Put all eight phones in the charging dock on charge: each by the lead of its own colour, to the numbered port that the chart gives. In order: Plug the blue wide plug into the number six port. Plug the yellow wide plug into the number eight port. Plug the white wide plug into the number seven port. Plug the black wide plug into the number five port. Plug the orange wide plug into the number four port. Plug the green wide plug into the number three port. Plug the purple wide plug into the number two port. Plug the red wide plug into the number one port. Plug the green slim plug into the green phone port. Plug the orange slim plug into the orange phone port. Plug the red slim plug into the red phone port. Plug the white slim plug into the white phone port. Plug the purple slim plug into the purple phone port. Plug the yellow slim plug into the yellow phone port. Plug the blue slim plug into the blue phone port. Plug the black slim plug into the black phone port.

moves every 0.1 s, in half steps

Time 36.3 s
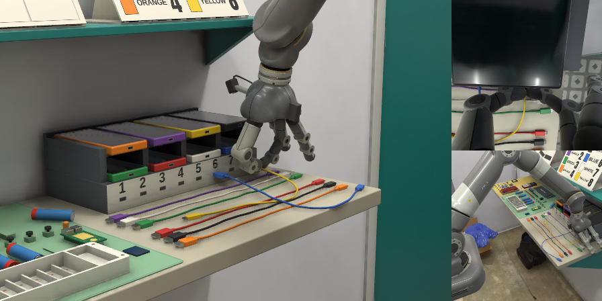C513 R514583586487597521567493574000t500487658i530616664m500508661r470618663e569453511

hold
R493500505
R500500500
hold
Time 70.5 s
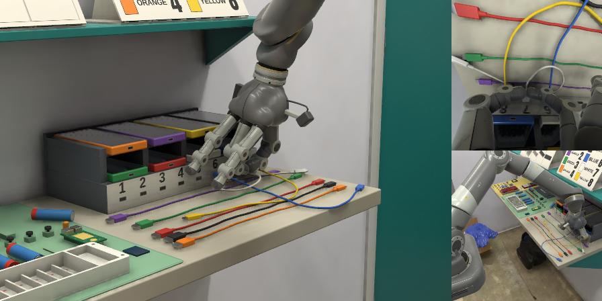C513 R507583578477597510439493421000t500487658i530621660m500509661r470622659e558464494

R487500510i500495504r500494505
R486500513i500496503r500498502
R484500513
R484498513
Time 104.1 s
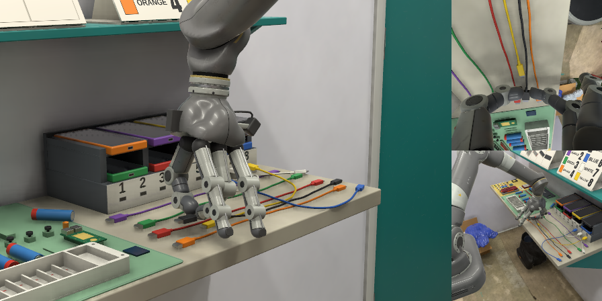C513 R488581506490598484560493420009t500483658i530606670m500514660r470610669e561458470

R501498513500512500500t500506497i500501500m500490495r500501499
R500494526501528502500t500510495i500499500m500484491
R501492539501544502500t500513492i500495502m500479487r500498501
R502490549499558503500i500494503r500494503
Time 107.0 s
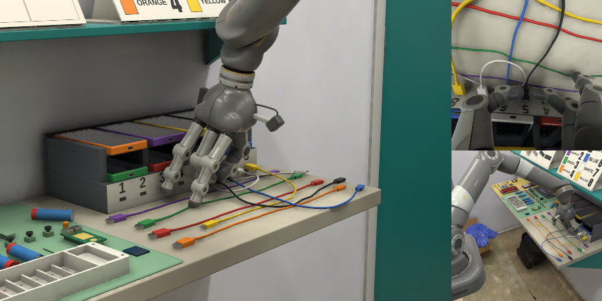C513 R493583561479597511444497417008t500483659i530595676m500514660r470595676e556467483

R492502508
R491502508
R491502508
hold
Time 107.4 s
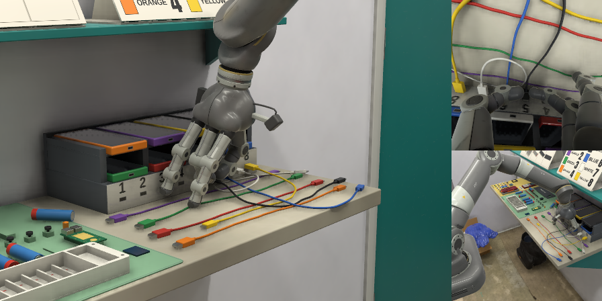C513 R493583562480597511445499416008t500483659i530596675m500514660r470595676e555467483

hold
R492502508502504504500
R491502508498504505500
hold
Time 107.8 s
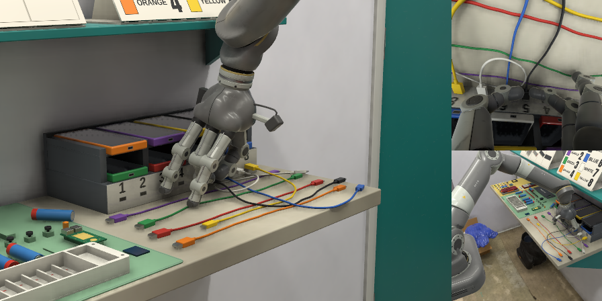C513 R493583562479597510445497417008t500483659i530596675m500514661r470595676e556467484

hold
hold
R499500503i500500501
R502500499t500510494i500507497m500484490r500508496
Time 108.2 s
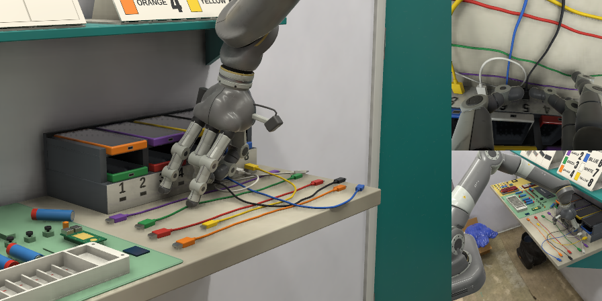C513 R492583562478597510444496417008t500483659i530595676m500514661r470595676e556467484

R502500499t500503497i500520489m500495496r500519490
Rt500498499i500523486m500503499r500522486
R507500495498504501500t500497499i500520486m500504499r500520486
R511500491496506502500t500497500i500513490m500504500r500511491
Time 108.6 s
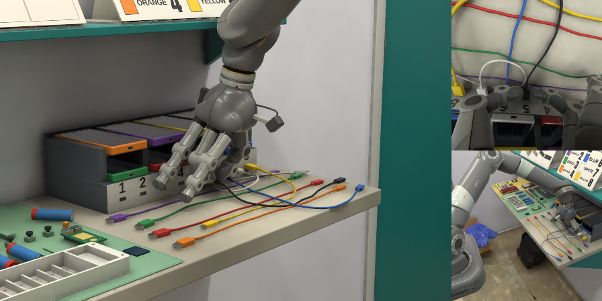C513 R493583561478597510443495418012t500481658i530620661m500517660r470617663e556466484

R505502491497508503500r500510492
R498504494497508503500r500505496
R498504496
Rr500501499
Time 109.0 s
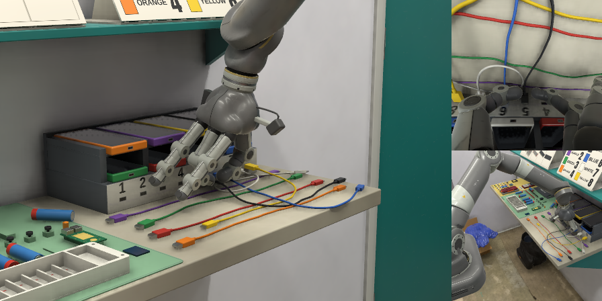C513 R494583560477597509439493421015t500480658i530625657m500518660r470624658e556465484

R500500500r500501499
hold
Rt500504500m500496500
Rt500505500m500495500
Rm500495500
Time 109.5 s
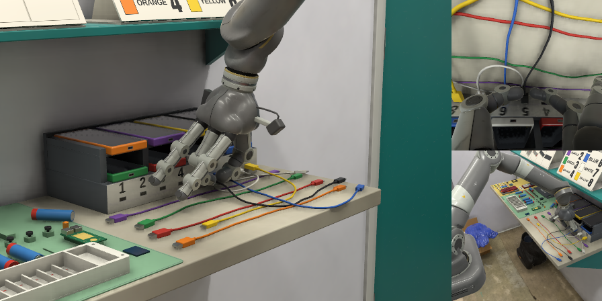C513 R494583560477597509439493421008t500483658i530625657m500515660r470625657e556465484

Rt500504500m500495500
Rt500503500m500495500
Rt500504500m500495500
Rt500504500m500495500
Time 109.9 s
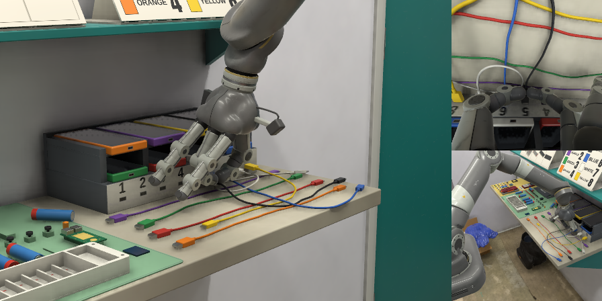C513 R493584560477597509439493421000t500486658i530625657m500509660r470625657e556465484

Rt500500499m500499499
Rt500501499i500498502m500498499r500497503
R496498502i500496503r500496504
R493498505i500496503
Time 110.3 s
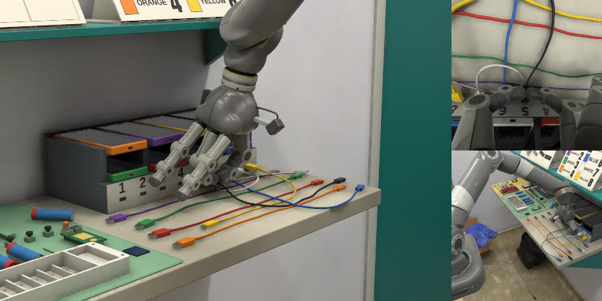C513 R493583560477597509439493421000t500487658i530622660m500508660r470622660e556465484

R492498508i500497503
R490496511i500495504r500498501
R488498512
R485500511i500497502r500498502
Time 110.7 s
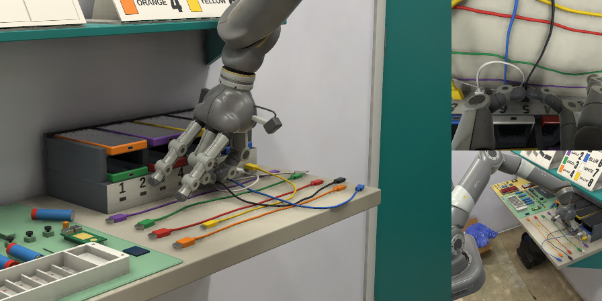C513 R492583561477597509439493421000t500487658i530617664m500509660r470619662e556466485

R485498511i500498501r500497503
R484498513
Rr500501499
R485498511
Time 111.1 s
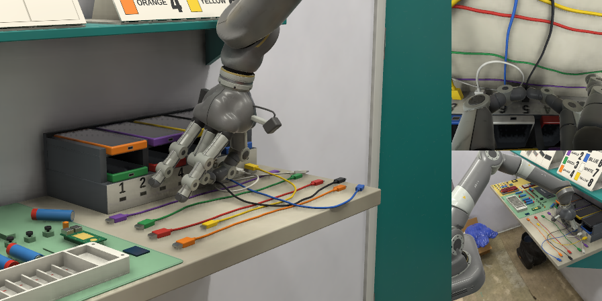C513 R492583561478597509439493421000t500487657i530615664m500509660r470617664e556467485

R492498506
R496498502
R498498501
hold
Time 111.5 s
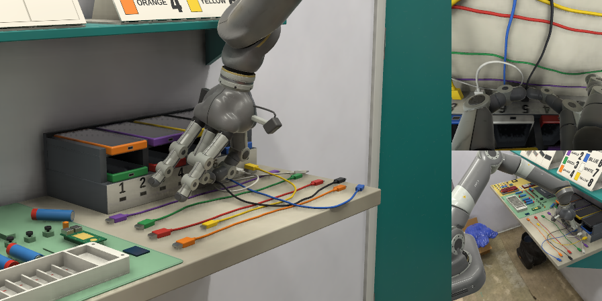C513 R492583561477597509439493421000t500487658i530615664m500509660r470617664e556466484

hold
R499500503i500501499m500498499r500504497
R501500502t500498500i500505497m500503500r500505496
R504498498t500495500i500508494m500507500r500505496
R507492495t500494501i500507494m500508500r500505495
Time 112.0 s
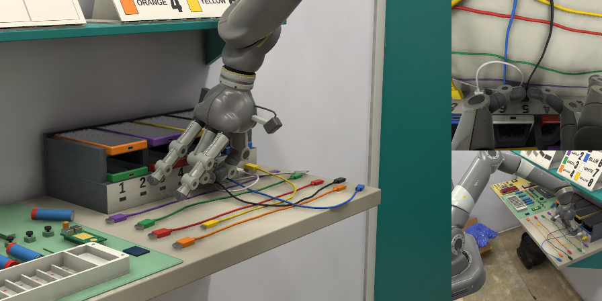C513 R493583561477597509439493421003t500485658i530621660m500511660r470621660e556466484

R517476484t500495500m500506500
R529458470500496500500i500505496r500504496e522462465
R529450446502480499500i500503497r500503497e532450458
R519454422501460497500i500503497r500503497e538444462
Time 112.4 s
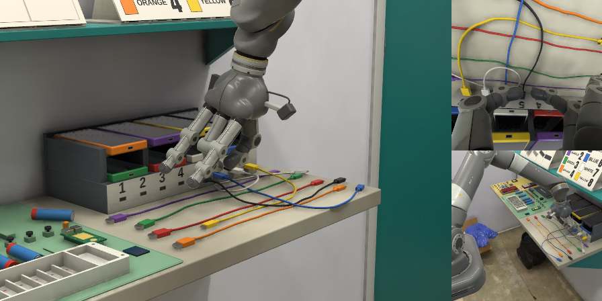C513 R497576556476597509442493419013t500481658i530621660m500517660r470621661e561457478

R500470409501440497500i500505496e532456473
R484486402501424497500i500505496r500503497e521472482
R476498397501418497500r500503497
R474502394501418497500r500503497
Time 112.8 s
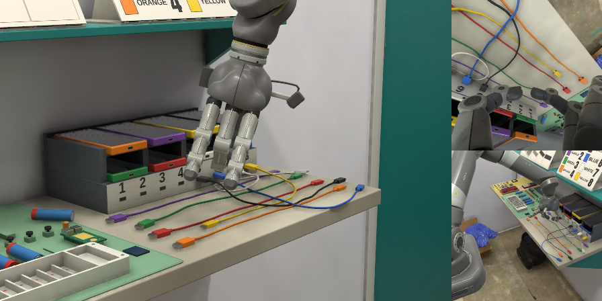C513 R495571532476597496496495400014t500480657i530623658m500517660r470618663e567450473

R474504394501420497500r500503497
R473508392500424500500r500503497
R475510395500428500500
R476510404502434499500r500505496
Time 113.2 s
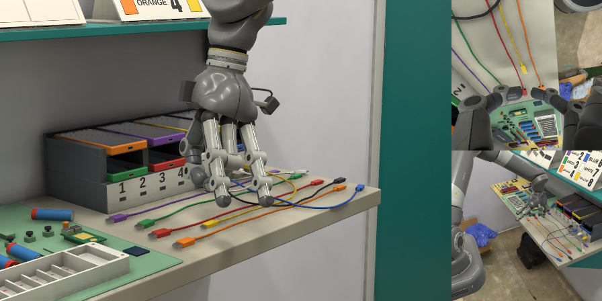C513 R490572508483597485554496416014t500480657i530624657m500517660r470615665e567450469

R481510425500450500500r500506495
R488506451498466501500
R494502476498484501500r500505496
R499500494500496500500r500505496
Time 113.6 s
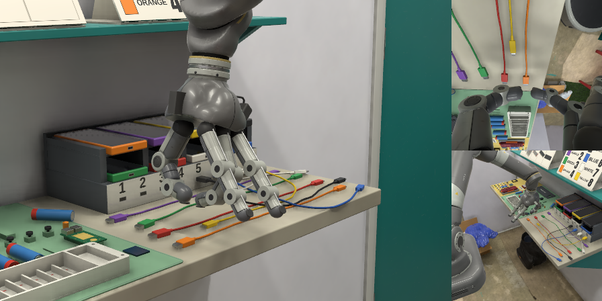C513 R487574496488597481575497434014t500480657i530624657m500517660r470618663e566452466

Rr500505496
Rr500503497
hold
hold
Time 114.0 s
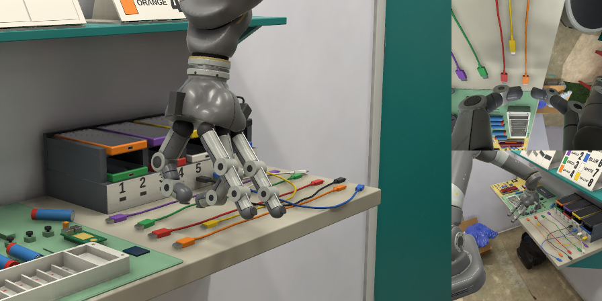C513 R487574496488597481575497434014t500480657i530624657m500517660r470624658e566452466

hold
R501516502498500501500
R503532501
R503544501498500501500
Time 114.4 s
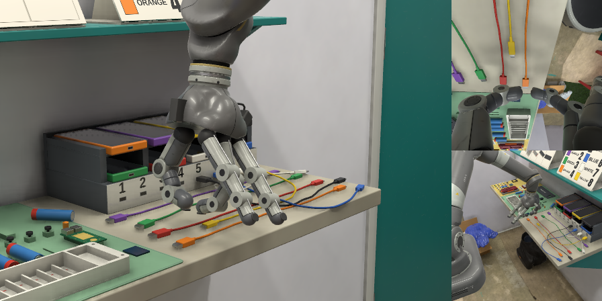C513 R487577496488597481575496434014t500480657i530624657m500517660r470624657e565454467

R503548501
R503542503499498503500
R501530502
R499514498
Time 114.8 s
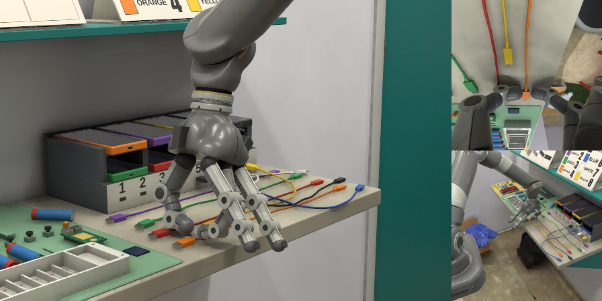C513 R488586496487597479576497435014t500480657i530624657m500517660r470624657e562458468

R496504495
hold
hold
R500502500
Rt500499501
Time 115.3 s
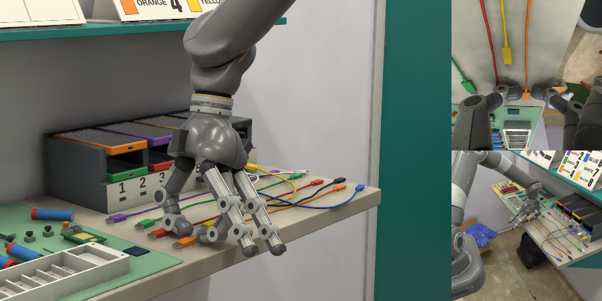C513 R487587496486597480576497435013t500481657i530624657m500517660r470624657e562458468

Rt500504501m500496500
R500502500499500498500t500505501m500495500
Rt500505500m500495500
Rt500500499m500499500
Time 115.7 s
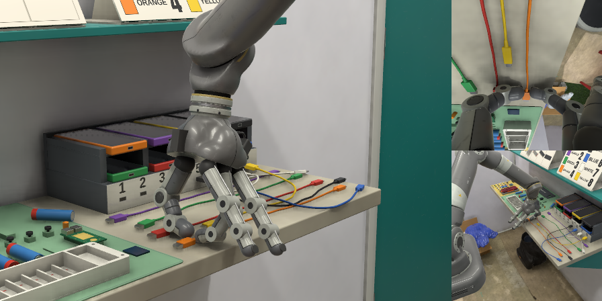C513 R487587496487597480576497435008t500483658i530624657m500515661r470624657e562458468

Rt500501498i500499501m500496497r500497502
Ri500495504r500493506
Rt500502499i500493506m500496498r500492506
Ri500493506r500492506
Ri500492506r500492506
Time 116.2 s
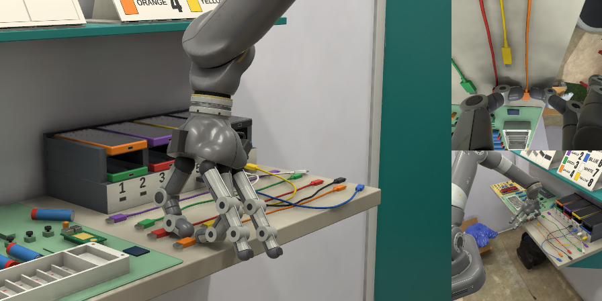C513 R487587496487597480576497435009t500483658i530618662m500515660r470616664e561458468

Ri500495504r500494505
R500500500r500493504
R500494500i500497502r500494504
R500488500i500499500
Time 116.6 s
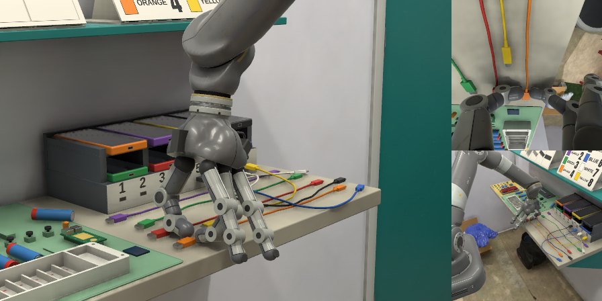C513 R487587495487597480576496435009t500482658i530613667m500514660r470607670e562458468

R500478500
R500474500t500503499i500498501r500498501
R502482499i500494503
hold
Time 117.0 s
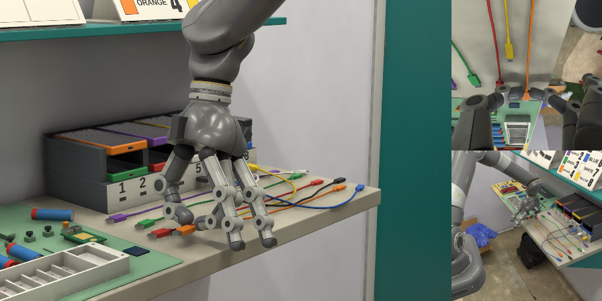C513 R487582495487597480576497435008t500483658i530610668m500514660r470605671e563456468

hold
hold
R499498513500514500500t500505497i500501500m500491496r500502499
R497494528500530500500t500510494i500500501m500484491r500501499
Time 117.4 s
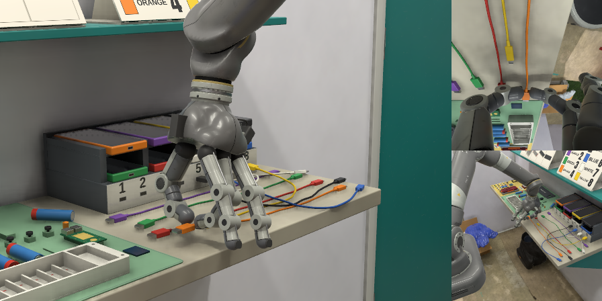C513 R487582497485597481570496429008t500483658i530607670m500514660r470606671e563455468

R497490543497548499500t500513492i500496503m500480487r500497502
R495488554497564499500i500493504r500493503
R494488561499574498500t500514492m500479487r500492504
R493488564499576498500i500495503r500494503
